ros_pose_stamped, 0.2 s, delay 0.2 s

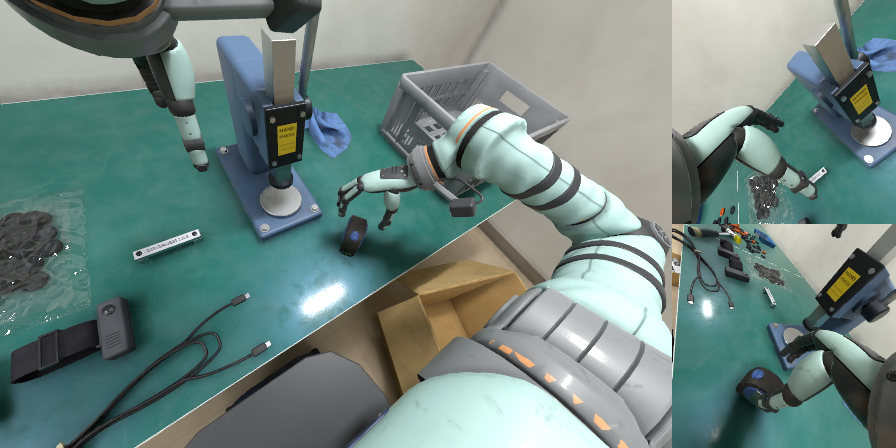R 363 -261 98, -14 16 -98, 76 65 0, 62, tips 13 2 105, 18 76 105, 3 77 105. L 464 -54 259, 0 0 -100, -100 0 0, 81, tips 13 10 103, 18 -89 104, 3 -90 105. Camera 234 -49 424, 35 -41 -84, -52 -83 19
right_pose: {position: {x: 0.3627, y: -0.2614, z: 0.0983}, orientation: {x: -0.417, y: -0.903, z: -0.044, w: 0.097}}
right_gripper: {position: 0.0615}
right_thumb: {thumb_x: 0.0129, thumb_y: 0.0021, thumb_z: 0.1047}
right_index: {index_x: 0.0178, index_y: 0.0759, index_z: 0.1053}
right_middle: {middle_x: 0.0034, middle_y: 0.0766, middle_z: 0.1054}
left_pose: {position: {x: 0.4642, y: -0.0537, z: 0.2593}, orientation: {x: 0.707, y: -0.707, z: -0.001, w: 0.000}}
left_gripper: {position: 0.0806}
left_thumb: {thumb_x: 0.0127, thumb_y: 0.0103, thumb_z: 0.1033}
left_index: {index_x: 0.0178, index_y: -0.0890, index_z: 0.1043}
left_middle: {middle_x: 0.0035, middle_y: -0.0895, middle_z: 0.1052}

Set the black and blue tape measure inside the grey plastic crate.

right_pose: {position: {x: 0.3616, y: -0.2610, z: 0.0909}, orientation: {x: -0.417, y: -0.903, z: -0.043, w: 0.099}}
right_thumb: {thumb_x: 0.0130, thumb_y: 0.0022, thumb_z: 0.1047}
right_index: {index_x: 0.0178, index_y: 0.0761, index_z: 0.1053}
right_middle: {middle_x: 0.0034, middle_y: 0.0768, middle_z: 0.1054}
left_pose: {position: {x: 0.4647, y: -0.0539, z: 0.2587}, orientation: {x: 0.707, y: -0.707, z: 0.000, w: 0.000}}
